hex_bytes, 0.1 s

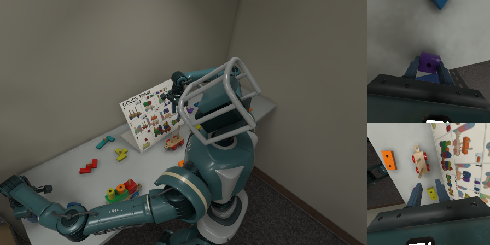R 19 728 900, 0 100 0, -69 0 72, 34. L -536 907 409, 0 100 0, 24 0 -97, 44. Base. Camera 938, 5 66 75, 100 -8 0

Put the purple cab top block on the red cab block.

800800800800800800B04801808799800800800AEF800800800
